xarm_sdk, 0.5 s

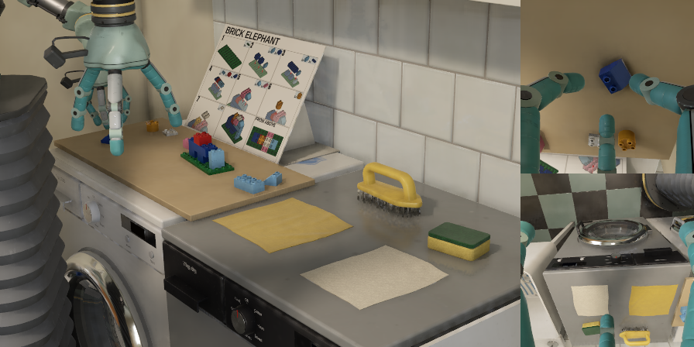R 400 -376 319, 0 0 -100, 0 100 0, 142, tips 0 -82 147, 71 41 147, -71 41 147. L 246 537 74, 9 -5 -99, -86 49 -11, 51, tips 0 33 146, 29 -17 147, -29 -17 147. Base. Camera 554 -1562 664, 3 94 -34, 100 -4 -3
right.set_servo_cartesian([399.6, -375.8, 318.6, 179.9, 0.0, 179.9])
right.set_gripper_position(850)
right.move_thumb(0.0, -81.8, 146.7)
right.move_index(70.7, 40.7, 146.7)
right.move_middle(-70.7, 40.7, 146.7)
left.set_servo_cartesian([246.0, 537.1, 74.3, -173.8, 0.0, -119.7])
left.set_gripper_position(306)
left.move_thumb(0.0, 33.3, 146.3)
left.move_index(29.4, -16.9, 146.6)
left.move_middle(-28.9, -17.1, 146.7)
base.move(0.0, 0.0, 0.0)

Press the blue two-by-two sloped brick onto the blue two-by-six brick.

right.set_servo_cartesian([400.2, -375.9, 318.3, 179.9, -0.1, 179.9])
left.set_servo_cartesian([239.4, 542.2, 59.0, -174.1, -0.1, -118.9])
left.set_gripper_position(307)
left.move_thumb(0.0, 33.5, 146.3)
left.move_index(29.7, -17.1, 146.7)
left.move_middle(-29.0, -17.2, 146.7)
base.move(-0.1, -0.1, 0.0)
